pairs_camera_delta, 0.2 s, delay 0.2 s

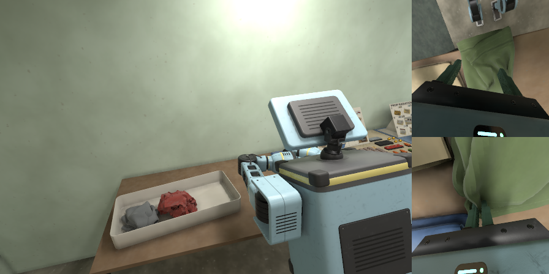R 583 285 1438, 8 89 44, -97 16 -16, 8. L 550 330 1061, 15 93 33, -95 4 32, 83. Base. Camera 906, -9 -91 -40

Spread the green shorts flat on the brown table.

R: position x=+1 y=+3 z=+1 rotation rx=+0.0 ry=+0.1 rz=+0.0 grip=-2 | L: position x=+32 y=+14 z=-2 rotation rx=-2.7 ry=-10.7 rz=-7.8 grip=-2
